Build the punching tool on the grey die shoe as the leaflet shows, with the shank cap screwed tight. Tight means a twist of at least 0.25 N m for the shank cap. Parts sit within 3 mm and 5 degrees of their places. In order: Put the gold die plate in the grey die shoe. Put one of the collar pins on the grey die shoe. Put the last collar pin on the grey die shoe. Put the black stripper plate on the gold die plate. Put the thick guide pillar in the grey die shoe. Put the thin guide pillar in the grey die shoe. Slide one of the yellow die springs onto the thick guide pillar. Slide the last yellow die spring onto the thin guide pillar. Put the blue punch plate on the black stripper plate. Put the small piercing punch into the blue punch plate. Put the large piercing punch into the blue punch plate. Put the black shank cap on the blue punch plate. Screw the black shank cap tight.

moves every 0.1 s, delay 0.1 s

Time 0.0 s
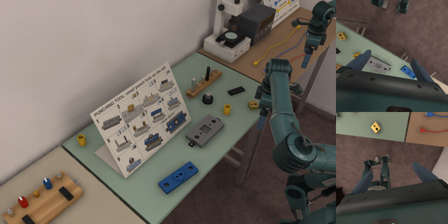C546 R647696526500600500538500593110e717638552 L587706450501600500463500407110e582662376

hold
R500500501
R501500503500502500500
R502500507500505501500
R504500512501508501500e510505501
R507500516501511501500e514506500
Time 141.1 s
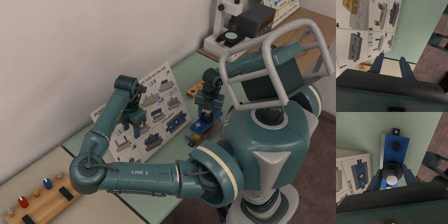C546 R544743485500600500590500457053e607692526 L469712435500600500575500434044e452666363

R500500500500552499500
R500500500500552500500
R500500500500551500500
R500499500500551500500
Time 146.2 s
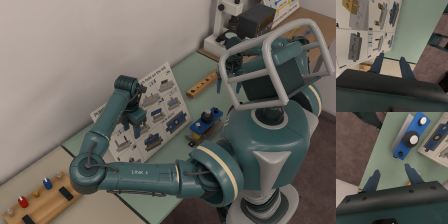C546 R564718498501600500400501499069e633681523 L470712435500600500575500434044e452666363

done
